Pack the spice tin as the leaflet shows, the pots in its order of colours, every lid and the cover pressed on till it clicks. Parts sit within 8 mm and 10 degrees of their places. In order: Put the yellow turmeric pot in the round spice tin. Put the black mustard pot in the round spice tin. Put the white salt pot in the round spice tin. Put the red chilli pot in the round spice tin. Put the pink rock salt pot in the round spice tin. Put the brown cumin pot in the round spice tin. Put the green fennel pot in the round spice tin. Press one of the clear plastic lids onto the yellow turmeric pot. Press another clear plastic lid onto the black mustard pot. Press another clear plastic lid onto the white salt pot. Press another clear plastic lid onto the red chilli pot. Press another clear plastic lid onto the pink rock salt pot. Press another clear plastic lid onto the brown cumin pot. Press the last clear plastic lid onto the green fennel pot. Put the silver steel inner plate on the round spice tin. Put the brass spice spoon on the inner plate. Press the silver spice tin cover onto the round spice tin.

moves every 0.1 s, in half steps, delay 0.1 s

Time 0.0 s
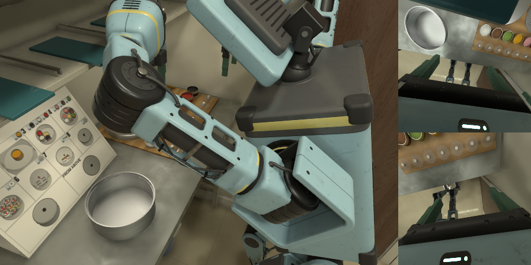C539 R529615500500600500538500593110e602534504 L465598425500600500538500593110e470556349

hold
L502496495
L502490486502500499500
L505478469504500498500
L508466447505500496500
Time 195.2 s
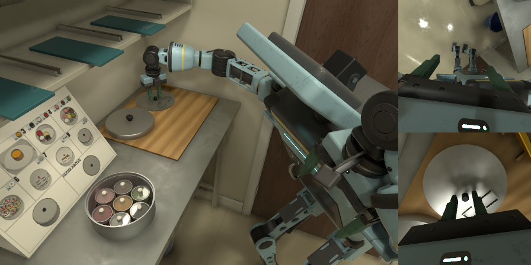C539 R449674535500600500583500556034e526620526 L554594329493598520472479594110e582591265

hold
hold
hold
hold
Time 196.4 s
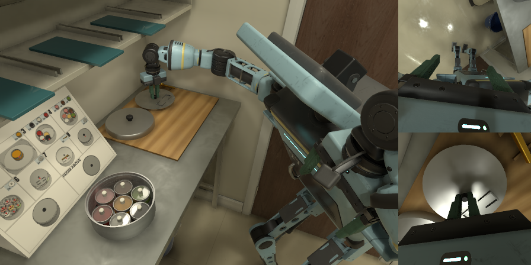C539 R449670535500600499583500556015e525619526 L553594329493598520472479594110e582591265

R500458498
R500470500
R500484500
R500492500
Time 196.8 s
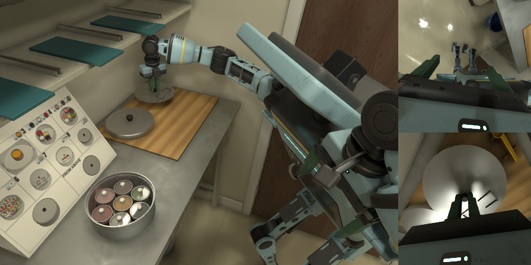C539 R449661534500600500583500556015e525618525 L554594329493598520472479594110e582591265

hold
R500498502
hold
hold
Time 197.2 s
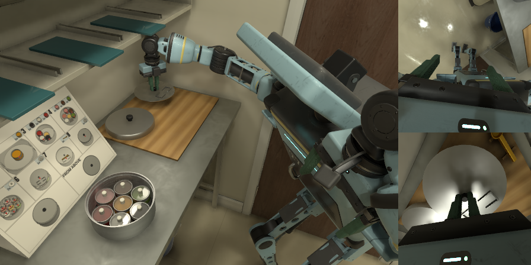C539 R449660535500600500583500556015e524617525 L554594329493598520472479594110e582591265

hold
R503500488
R506498475
R512496454
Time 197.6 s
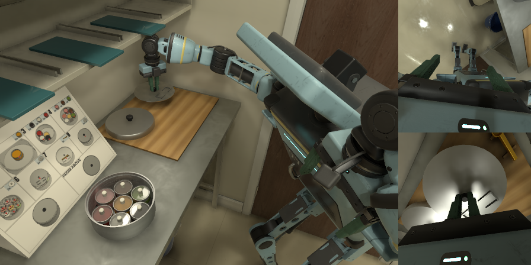C539 R449660533500600500583500556015e525617525 L553594329493598520472479594110e582591265

R517494432
R522494413
R527492402500500500500e513496512
R531490394e509492506
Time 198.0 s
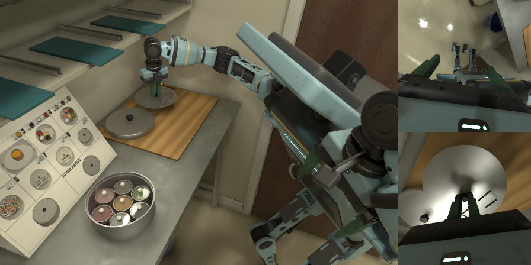C539 R453659518500600500583500556015e528618528 L554594329493598520472479594110e582591265

R533488395
R531490394
R529492394
R528490392
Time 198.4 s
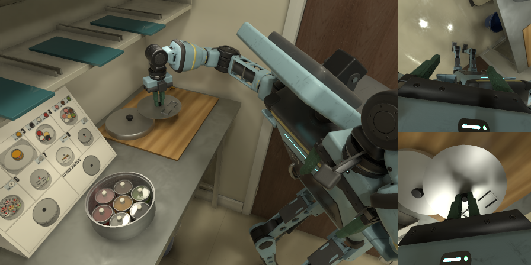C539 R460657495499600500583500556015e529617528 L554594329493598520472479594110e582591265

R526490391
R521490394
R517492395e457490466
R513494394
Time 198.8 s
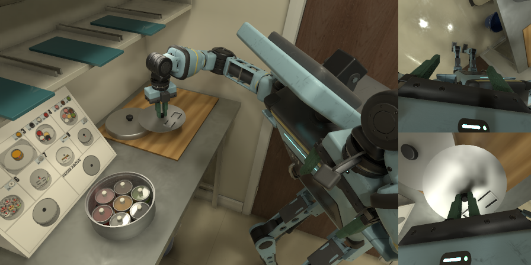C539 R465655472500600500583500556015e522617523 L554594329493598520472479594110e582591265

R511494391
R508494390
R501494391
R493496391e445490426
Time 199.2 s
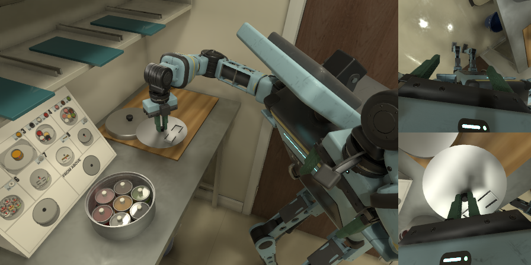C539 R467654449500600500583500556015e511616513 L554594329493598520472479594110e582591265

R489500390
R485500391
R482502392
R477502395
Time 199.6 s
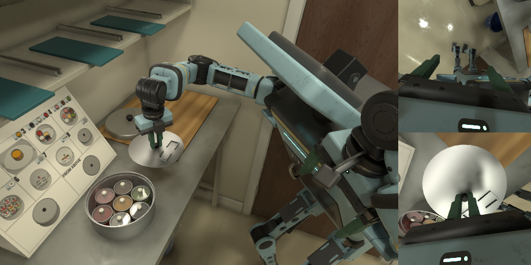C539 R464654425500600500583500556015e500614495 L554594329493598520472479594110e582591265

R473502396e469492405
R469500403e476488407
R471498414
R475496429
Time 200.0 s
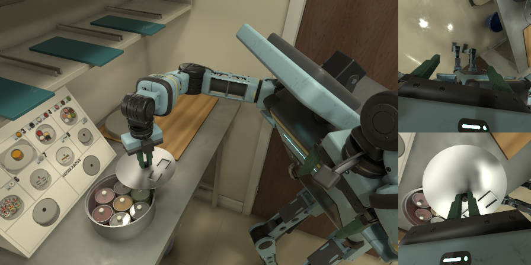C539 R458655404500600500583500556015e493613474 L553594328493598520472479594110e582592265

R481500446
R489498464
R495498480
R498498491
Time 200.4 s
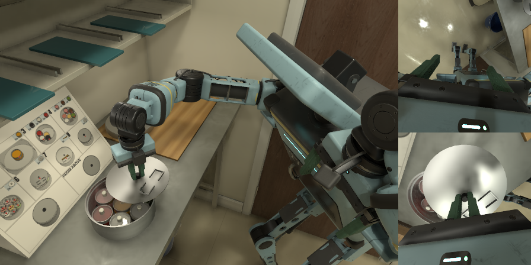C539 R455654393500600500583500556015e491612461 L553594328493598520472479594110e582592265

hold
R499500498
hold
hold
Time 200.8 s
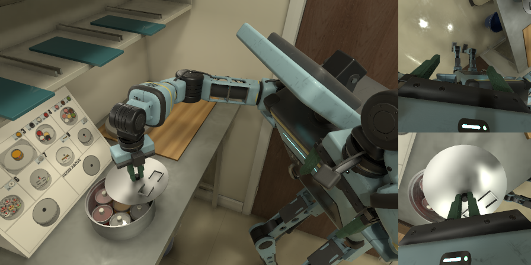C539 R455654392500600500583500556015e491612459 L554594329493598520472479594110e582592265

R500498500
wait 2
R497500495
R493500488
R484502475502500499500
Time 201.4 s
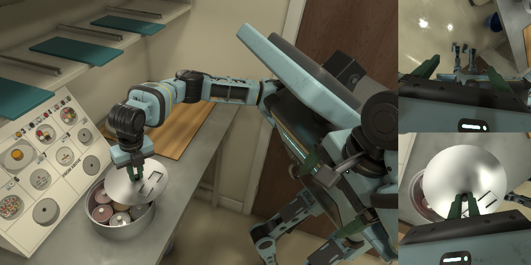C539 R454654392500600500583500555015e491612459 L554594329493598520472479594110e582592265

R476502465504500499500
R470502457504500499500
R470502455502500499500
R475502462502500499500
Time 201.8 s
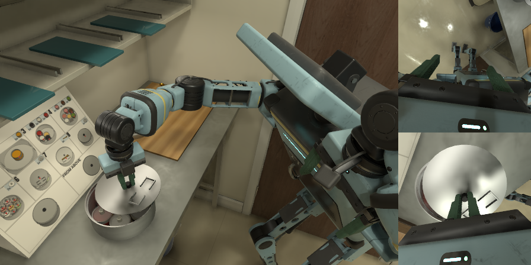C539 R449655384502600502583497555015e492612447 L554594329493598520472479594110e582592265

R478502472
R488504484502498499500
R495508495504498499500
R500510498
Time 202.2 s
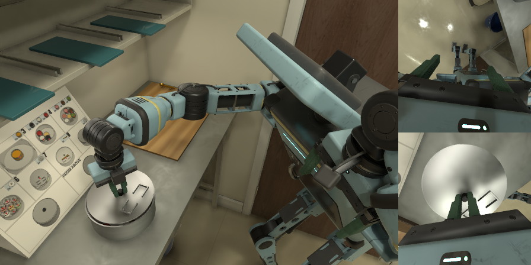C539 R445656379503600504583495556015e495611434 L554594328493598520472479594110e582592265

R500508498
R499506498
R497506495
R497508497496502501500
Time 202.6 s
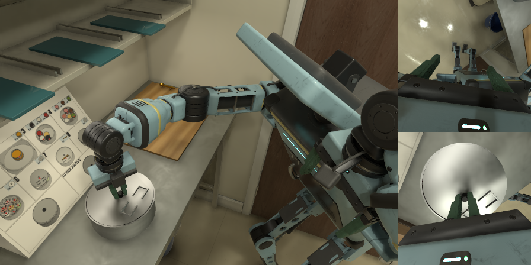C539 R445658378503600505583495556015e495612432 L554594329493598520472479594110e582592265

R498508500493500504500
R501508502493500504500
R501506502493500502500
hold
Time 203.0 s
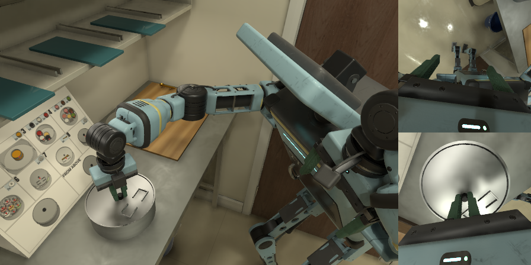C539 R445660378500600500583500556015e493614437 L554594329493598520472479594110e582592265

hold
hold
R502500500500500500515
hold
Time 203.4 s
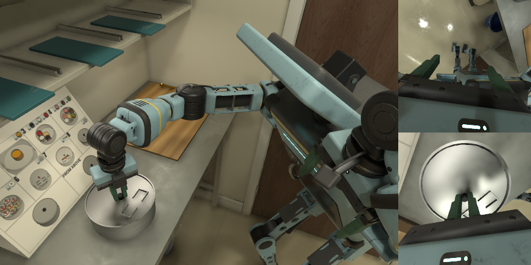C539 R445660378500600500583500556025e493614438 L554594328493598520472479594110e582592265

hold
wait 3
R500490500
R500478502502500500506
R505468514e500476516
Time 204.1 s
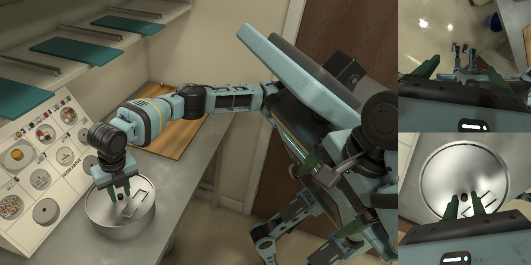C539 R445659379500600500583500556030e493614438 L554594329493598520472479594110e582592265

R511466530500496500500
R519472554498494500500
R528486575500492500500
R533492589500492500500
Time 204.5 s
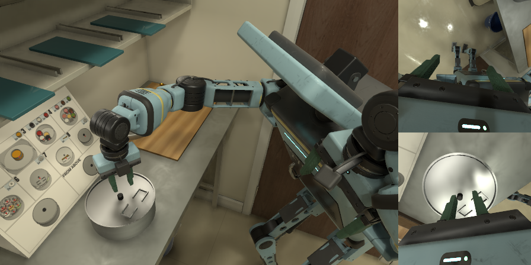C539 R448653387500600500581500558036e491610452 L554594328493598520472479594110e583591265

R537500596500492498500
R538502603500490498500e511506618
R537500605500490498500e519500612
R537500605500490498500
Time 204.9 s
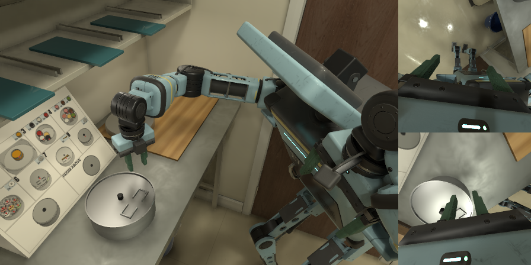C539 R455652405499600500578501563036e492612471 L553594328493598520472479594110e582592265

R533498604500490500500
R529506605500490498500
R524502605500490498500
R523504605500490498500
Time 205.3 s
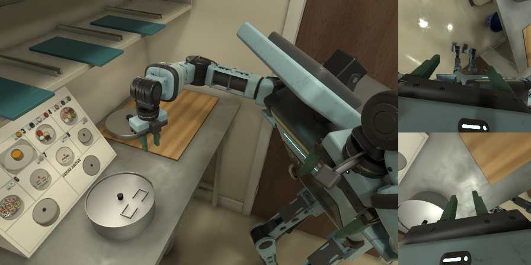C539 R462652427499600500573501569036e499613493 L554594329493598520472479594110e582591265

R520504606500490498500
R515504609500490498500
R511502610500490500500e562500574
R507502609500490500500
